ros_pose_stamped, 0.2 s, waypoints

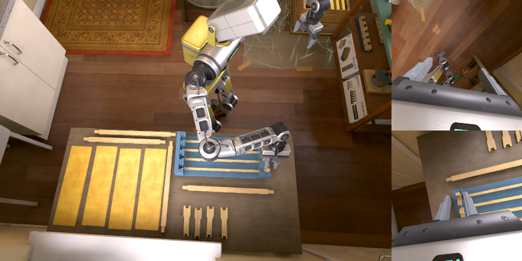R 507 -310 202, 24 -40 -88, -86 -51 -1, 30. L 329 360 250, 0 0 -100, 87 -50 0, 110. Base. Camera 378 -642 1293, -22 25 -94, 83 55 -5
right_pose: {position: {x: 0.5071, y: -0.3098, z: 0.2022}, orientation: {x: 0.842, y: -0.483, z: 0.211, w: 0.117}}
right_gripper: {position: 0.0297}
left_pose: {position: {x: 0.3285, y: 0.3600, z: 0.2505}, orientation: {x: 0.865, y: 0.501, z: -0.001, w: 0.000}}
left_gripper: {position: 0.1100}
base: {forward: 0.0000, left: 0.0000, turn_left: 0.000}

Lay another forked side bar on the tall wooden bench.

right_pose: {position: {x: 0.5063, y: -0.3105, z: 0.1686}, orientation: {x: 0.842, y: -0.482, z: 0.210, w: 0.119}}
left_pose: {position: {x: 0.3287, y: 0.3596, z: 0.2504}, orientation: {x: 0.865, y: 0.501, z: -0.001, w: 0.000}}
